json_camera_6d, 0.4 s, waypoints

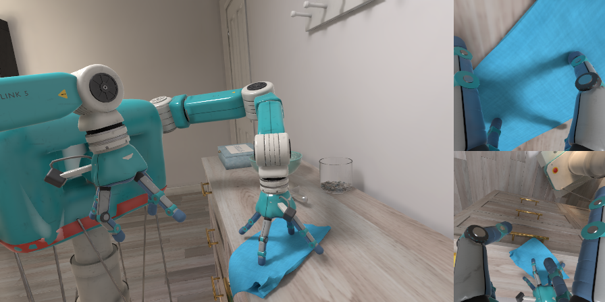R -148 114 491, 23 94 24, 40 -32 86, 64, tips 0 -39 123, 95 0 110, 0 39 123, -90 0 114. L 113 205 664, 9 97 20, -59 22 -78, 126, tips 0 71 123, 94 0 111, 0 -71 123, -93 0 111. Camera 1215, -9 -98 -20
{"right": {"position": [-0.148, 0.114, 0.491], "rotation": [-0.889, 0.099, 0.447, 0.397, -0.319, 0.861], "gripper": 0.064, "thumb": [0.000, -0.039, 0.123], "index": [0.095, 0.000, 0.110], "middle": [0.000, 0.039, 0.123], "ring": [-0.090, 0.000, 0.114]}, "left": {"position": [0.113, 0.205, 0.664], "rotation": [0.805, 0.050, -0.591, -0.587, 0.217, -0.780], "gripper": 0.126, "thumb": [0.000, 0.071, 0.123], "index": [0.094, 0.000, 0.111], "middle": [0.000, -0.071, 0.123], "ring": [-0.093, 0.000, 0.111]}}

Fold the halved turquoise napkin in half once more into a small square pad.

{"right": {"position": [-0.148, 0.115, 0.491], "rotation": [-0.892, 0.100, 0.441, 0.391, -0.319, 0.863], "gripper": 0.065, "thumb": [0.000, -0.039, 0.123], "index": [0.097, 0.000, 0.108], "middle": [0.000, 0.040, 0.123], "ring": [-0.094, 0.000, 0.110]}, "left": {"position": [0.083, 0.211, 0.661], "rotation": [0.810, 0.052, -0.584, -0.579, 0.224, -0.784], "gripper": 0.125, "thumb": [0.000, 0.069, 0.124], "index": [0.097, 0.000, 0.108], "middle": [0.000, -0.069, 0.123], "ring": [-0.096, 0.000, 0.109]}}
